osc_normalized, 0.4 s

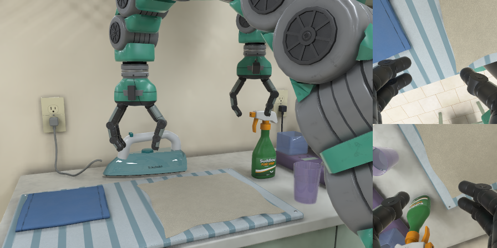R 479 -266 1145, 0 0 -100, 86 50 0, 61, tips 0 -41 146, 12 37 147, -12 37 147. L 624 40 1094, -1 0 -100, -86 -51 0, 61, tips 0 41 146, 12 -37 147, -12 -37 147. Camera 141 540 1266, 56 -81 -18, -82 -57 0

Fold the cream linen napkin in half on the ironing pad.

[0.030, 0.017, -0.137, -0.006, -0.003, -0.442, 0.12, 0.000, 0.001, 0.000, 0.000, -0.010, 0.000, 0.000, -0.010, 0.000, 0.029, -0.204, -0.074, -0.002, 0.001, -0.444, 0.12, 0.000, -0.002, -0.001, 0.000, 0.008, -0.001, 0.000, 0.008, -0.001]
